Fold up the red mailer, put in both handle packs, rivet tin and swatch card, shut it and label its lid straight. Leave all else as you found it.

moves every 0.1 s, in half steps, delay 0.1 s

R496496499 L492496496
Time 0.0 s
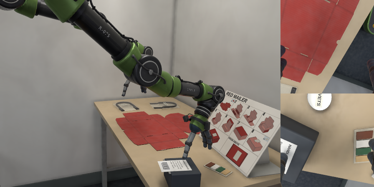C514 R556614471500600500577500564126t500425646i512574647m488574647e498529443 L489582584500600500424500435126t500575645i512426647m488426647e439489549

B501502499
B504509496
B508518491
B513527486
B517535482
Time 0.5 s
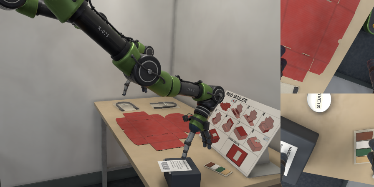C514 R556614472500600500578500563126t500425646i512574647m488574647e497529446 L490581586499600500422500437126t500575645i512426647m488426647e439489552

B521542478
R496498501 B524549475
B527554472
B530558469
B531561468
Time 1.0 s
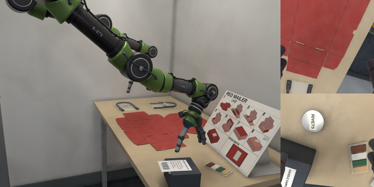C514 R551614486500600500584500555126t500425646i512574647m488574647e490529466 L497582606499600500417499445126t500575645i512426647m488426647e444489577

L495498497 B532564467
B532565467
B532564467
B531561468
B530558469
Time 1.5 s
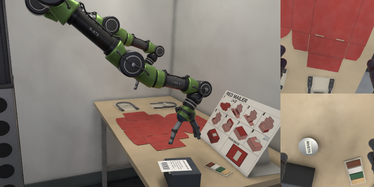C514 R549614501500600500589500546126t500425646i512574647m488574647e486529485 L508582626499600500411499454126t500575645i512426647m488426647e450489600

B527554471
B524549475
B521542478
B517535482
B513526486
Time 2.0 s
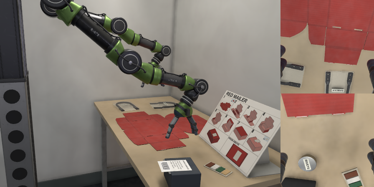C514 R548614515500600500593500536126t500425646i512574647m488574647e483529507 L520582643499600500407499463126t500575645i512426647m488426647e461489625

B508518491
B504509495
hold
hold
hold
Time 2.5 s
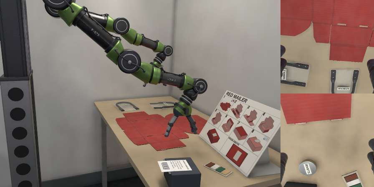C514 R547614516500600500594500535126t500425646i512574647m488574647e483529510 L522582645499600500406499465126t500575645i512426647m488426647e463489629

hold
hold
hold
Rt500509504i500495502m500495502
Rt500540511i500477508m500477508
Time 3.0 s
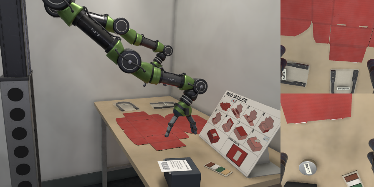C514 R547614517500600500594500535126t500425646i512574647m488574647e483529510 L522582645499600500406499465126t500575645i512426647m488426647e463489629

Rt500572506i500454510m500454510
Rt500594487i500442506m500442506
Rt500580474i500458502m500458502
Rt500549476i500478499m500478499
Rt500524484i500491499m500491499
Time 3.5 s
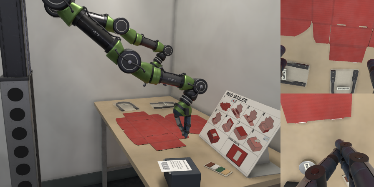C514 R547614516500600500594500535000t500521644i512523657m488523657e483529510 L522582645499600500406499465126t500575645i512426647m488426647e463489629

Rt500516489i500491498m500491498
Rt500505496i500482489m500482489
Rt500489502i500481471m500481471
Rt500480503i500488455m500488455
Ri500494458m500494459
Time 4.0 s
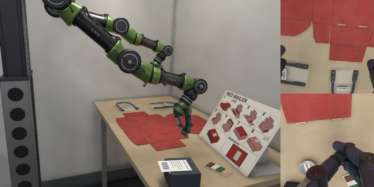C514 R547614516500600500594500535000t500521642i512513644m488513644e483529510 L522582645499600500406499465126t500575645i512426647m488426647e463489629

Rt500479506i500500474
Rt500477512i500499487m500499487
Rt500476515i500498491m500498491
hold
hold
Rt500477516
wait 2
R496498499 L493498498t500499500i500501500m500501500
R496504506502500493500 L498508494503492497500t500491500i500509500m500509500
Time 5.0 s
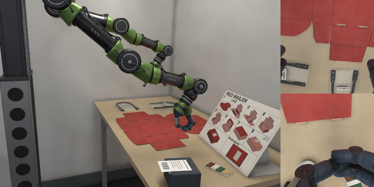C514 R547614516500600500594500535000t500526628i512513620m488513620e483529510 L522582645499600500406499465126t500575645i512426647m488426647e463489629

R495512512506500486500 L504524492506484494500t500488500i500512500m500512500
R492522520509500476500 L508540487509474489500t500489500i500511500m500511500
R490528526511500469500 L511552482510468486500t500489500i500511500m500511500e476580485
R484528535512500467500 L510556478512462486500t500497500i500502500m500502500e464602478
R476526541514500464500 L507560475512460486500t500486501i500510501m500510501e456616474
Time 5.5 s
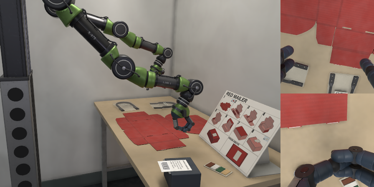C514 R547617519511599504593489535000t500526628i512513620m488513620e475537509 L524588644504600505411505454104t500561646i512440647m488440647e461495627

R455522548512500467500 L502560474510458486500t500496500i500504500m500504500e461592477
R429520552511500469500 L502558472508456485500t500490501i500509501m500509501e470564480
R409514550510498474500 L500554473506454487500t500502499i500500499m500500499
R396510544510498478500 L497552472505454488500
R391506535509500482500 L495550470503454489500t500504499
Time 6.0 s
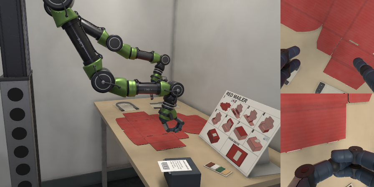C514 R538622529533594512588465533000t500526628i512513620m488513620e451552508 L526601639510599514430517430085t500551647i512449648m488449648e453515623

R388506532508500485500 L489550466503456491500
R390506529506500486500 L485546465499454492500
R389506527505500484500 L481544462498454492500
R390506525505500484500 L477542461496454493500
R388506523506500486500 L475540460494454494500
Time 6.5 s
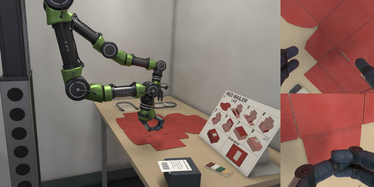C514 R514624537545588516582452531000t500526628i512513620m488513620e420560502 L524612631510598519461521410091t500555646i512446647m488446647e444528618

R389506521505500490500 L469536457492456496500
R387506520504500492500 L467532456491456497500
R388504517 L466530454491456497500
R387504515503500497500 L466528452489454497500
R389504513503498497500 L463526449487456500500
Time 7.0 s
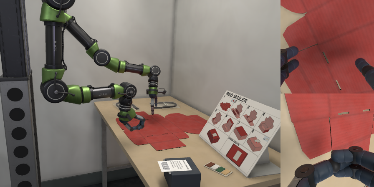C514 R491625541551584518579446530000t500526628i512513620m488513620e401559491 L518619622506599516492516402091t500555646i512446647m488446647e433539614

R387506509 L458522448484456501500
R387506507501498497500 L454518443484458501500
R384506506501500497500 L451514438482458502500
R385504503 L458522446482462504500
R386504499503500497500 L466536460484466503500
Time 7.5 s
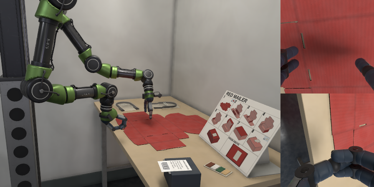C514 R468626543553583519577444529000t500526628i512513620m488513620e392554476 L510624611502600506523506403091t500555646i512446647m488446647e421548610

R405504497 L481548479490476501500
R427502496 L491552490
R455500498 L495538497
L498520501
L498506501
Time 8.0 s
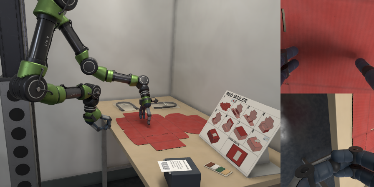C514 R452627543554582520577443529000t500526628i512513620m488513620e394551464 L507632607500600500536501407091t500555646i512446647m488446647e419549610

hold
hold
R498500501
hold
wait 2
L497498499
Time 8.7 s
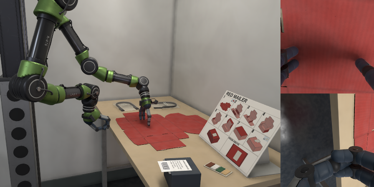C514 R451627543554582520577443529000t500526628i512513620m488513620e394551464 L507633607500600501536500407091t500555646i512446647m488446647e420549610

hold
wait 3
L498508501
L498518501
L498520501
L498516501
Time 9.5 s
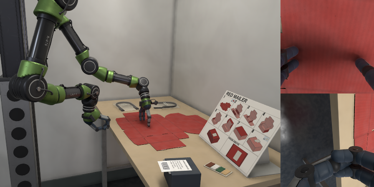C514 R451627543554582520577443529000t500526628i512513620m488513620e394551464 L507635607500600501536500407091t500555646i512446647m488446647e421548610

L498510501
hold
hold
L498506501498500501500
L498504501t500501500
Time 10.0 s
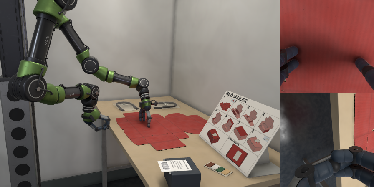C514 R451627543554582520577443529000t500526628i512513620m488513620e394551464 L507636607500600501536501407092t500555646i512446646m488446646e421548610

hold
Lm500500501
Li500500501
hold
hold
hold
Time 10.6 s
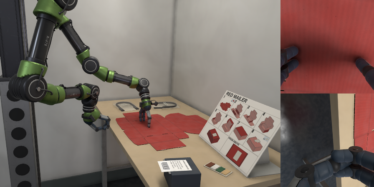C514 R451627543554582520577443529000t500526628i512513620m488513620e394551464 L507636607500600501536501407092t500555646i512446647m488446647e422547610

L491504499
L481504493
L467504488
L448504483
L436506478
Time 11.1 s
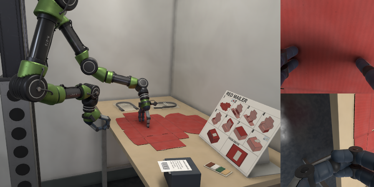C514 R451627543553582520577443529000t500526628i512513620m488513620e394551464 L503636605500600501536501407093t500556646i512445647m488445647e417550609

L431506476t500499500i500499500
L431506474t500496500i500502500m500503500
L431506474t500492500i500505500m500506500
L431506474t500492500i500506500
L431506474t500496500
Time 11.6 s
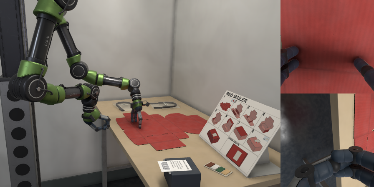C514 R451627543554582520577443529000t500526628i512513620m488513620e394551464 L492636601500600501535501406086t500551645i512447647m488447647e405555607

L436506477t500501500i500502500m500501500
L445506480t500503500i500499500
L460506486t500504500m500499500
L474506491i500498500m500498500
Lt500502500
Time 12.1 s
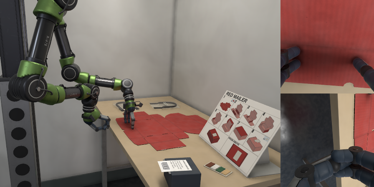C514 R451627543554582520577443529000t500526628i512513620m488513620e394551464 L482636597500600501536501407086t500552645i512449646m488449646e393558605

Lt500502500
Li500499500
hold
L498498501500500500500
L497490499
L496482499t500501500i500499500m500499500
L495482497t500502500i500498500m500498500
